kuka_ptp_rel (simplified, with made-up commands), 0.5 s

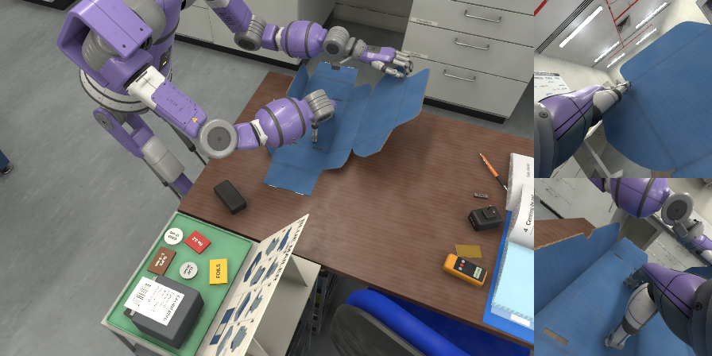R joints 75 4 -66 69 72 -62 -49, 459 144 755, 0 3 -100, -13 99 3, 96, tips 15 -10 122, 21 105 124, 4 106 125, -13 107 121. L joints 36 24 3 92 19 -26 5, 629 344 839, 63 5 -78, -78 -7 -63, 0, tips 64 -96 80, 24 -81 104, 5 -84 111, -14 -78 106. Torso joints 411. Base. Camera 768 -765 1771, -29 52 -80, 90 44 -4

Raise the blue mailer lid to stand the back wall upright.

R: SET_thumb({thumb_x 1.3, thumb_y 0.3, thumb_z 0.7})
L: PTP_REL {A1 -1.32, A2 -0.03, A3 0.62, A4 1.26, A5 -0.01, A6 1.63, A7 0.11}
L: SET_index({index_x -1.2, index_y 1.5, index_z 0.8})
